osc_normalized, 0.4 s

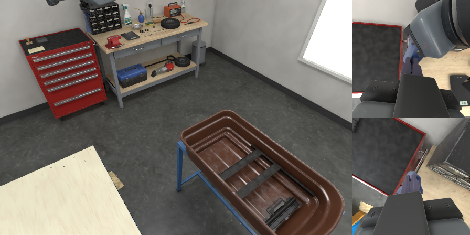R 539 -171 1218, 39 12 -91, 30 -96 0, 3. L 470 -131 1231, 59 -33 -73, -48 -87 0, 7. Base. Camera -1779 1496 2049, 40 -62 -68, -84 -55 0

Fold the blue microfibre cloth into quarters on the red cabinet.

[0.004, -0.002, -0.072, 0.000, 0.000, 0.000, 1.00, 0.005, 0.001, -0.079, 0.000, 0.000, 0.000, 0.88, 0.000, 0.000, 0.000]
